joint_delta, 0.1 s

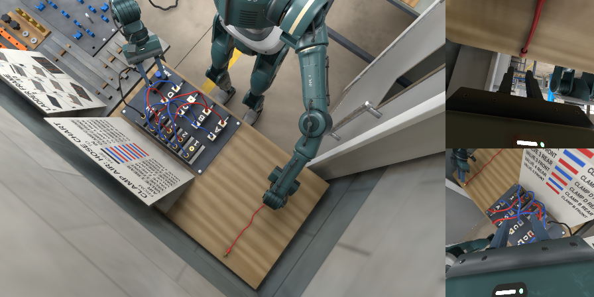R joints 96 47 -81 117 91 -63 13, 456 -65 332, 31 52 -80, 85 -52 0, 44. L joints 73 45 -116 42 106 -108 -7, 353 489 55, -79 0 -62, 0 -100 0, 25. Torso joints 495. Base. Camera 640 366 1208, -15 -12 -98, -62 79 0

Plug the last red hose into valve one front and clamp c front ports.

R507499513483525494468501 L506491446495540524491498 T489 B500500500
